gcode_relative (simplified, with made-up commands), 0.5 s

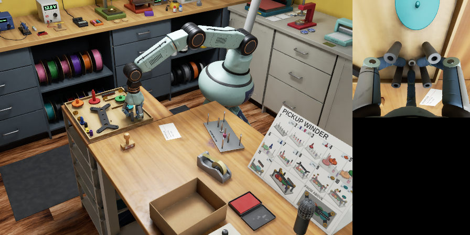R -363 -598 815, 0 0 -100, 84 54 0, 26, tips 0 -21 133, 18 10 132, -18 10 132. Base. Camera 546 -1802 1824, -40 72 -56, 87 49 1

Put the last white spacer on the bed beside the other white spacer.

G91 G1 X0.0 Y0.2 Z-2.9
